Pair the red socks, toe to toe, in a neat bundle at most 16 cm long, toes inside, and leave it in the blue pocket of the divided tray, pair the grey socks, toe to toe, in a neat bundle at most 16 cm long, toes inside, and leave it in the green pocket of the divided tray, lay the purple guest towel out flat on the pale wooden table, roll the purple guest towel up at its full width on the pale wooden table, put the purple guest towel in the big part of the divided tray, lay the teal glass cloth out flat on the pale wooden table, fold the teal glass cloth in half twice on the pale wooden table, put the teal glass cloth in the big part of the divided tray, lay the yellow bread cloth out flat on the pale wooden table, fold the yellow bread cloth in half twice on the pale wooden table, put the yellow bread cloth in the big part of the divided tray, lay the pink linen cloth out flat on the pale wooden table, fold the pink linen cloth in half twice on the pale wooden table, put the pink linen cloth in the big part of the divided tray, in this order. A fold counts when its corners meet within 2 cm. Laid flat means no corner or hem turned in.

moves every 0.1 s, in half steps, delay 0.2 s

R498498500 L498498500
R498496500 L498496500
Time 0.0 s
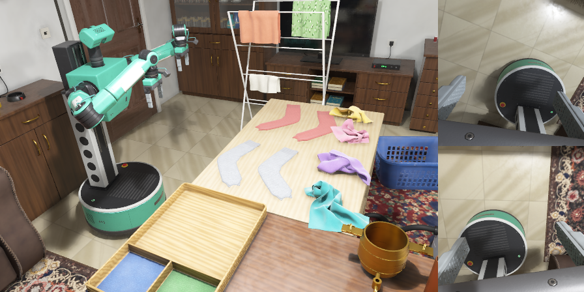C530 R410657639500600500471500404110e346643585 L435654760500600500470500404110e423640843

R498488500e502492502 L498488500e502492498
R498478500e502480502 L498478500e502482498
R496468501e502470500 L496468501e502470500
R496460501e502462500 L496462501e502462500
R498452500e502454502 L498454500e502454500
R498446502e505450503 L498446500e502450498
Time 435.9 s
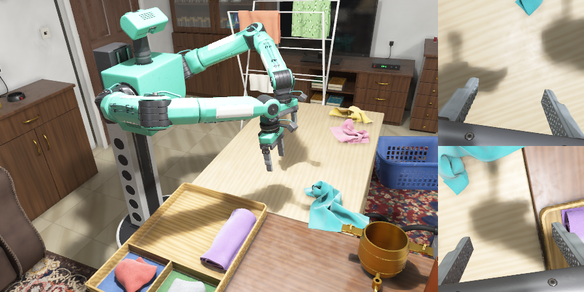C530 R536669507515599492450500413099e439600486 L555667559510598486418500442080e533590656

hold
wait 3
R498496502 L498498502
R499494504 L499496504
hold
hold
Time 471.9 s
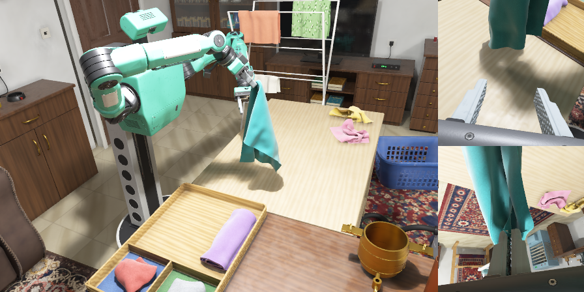C530 R520607542563577512481500598002e405566487 L520664605504557418400499494060e513615741

hold
hold
hold
hold
hold
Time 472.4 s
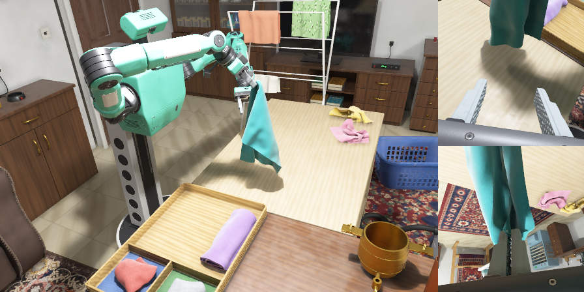C530 R520607542563577512481500598002e405566487 L520664605504557418400499494060e513615741

hold
hold
hold
hold
hold
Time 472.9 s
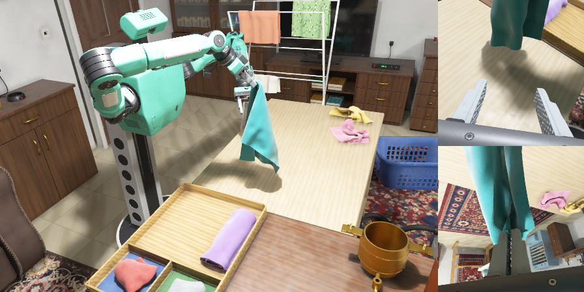C530 R520607542563577512481500598002e405566487 L520664605504557418400499494060e513615741

hold
hold
hold
hold
hold
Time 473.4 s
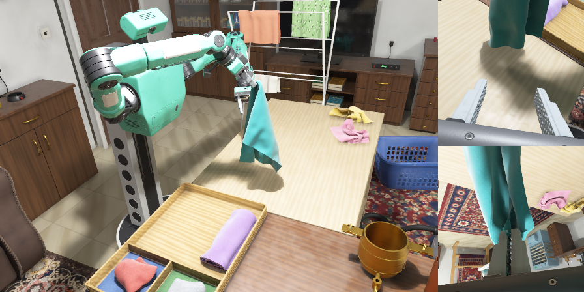C530 R520607542563577512481500598002e405566487 L520664605504557418400499494060e513615741

hold
hold
hold
hold
hold
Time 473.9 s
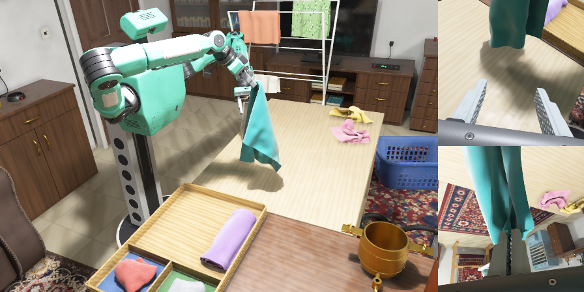C530 R520607542563577512481500598002e405566487 L520664605504557418400499494060e513615741

hold
hold
hold
hold
hold
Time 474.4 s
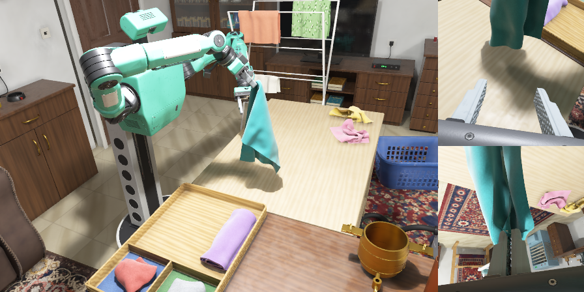C530 R520607542563577512481500598002e405566487 L520664605504557418400499494060e513615741

R503498497500504500500 L497500497500498498500
R511496494500508500500 L496500493500494498500
R520492490500516500500e515480521 L497502486498488498500
R526490486500520500500 L498500482498486498500
R528488488500522500500 L495502478498484498500
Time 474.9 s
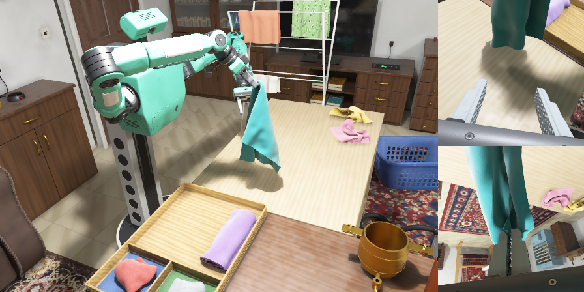C530 R522607541563577509487500599002e407564489 L520665603508557418401500490060e515615739

R530490485500522502500 L495502478498484498500
R530490485498524502500 L497502476498484498500e528506467
R528490486498524502500 L499500476496484499500e527506466
R526490488500524500500 L498500474496482499500
R526490488500522500500 L498500472496482499500
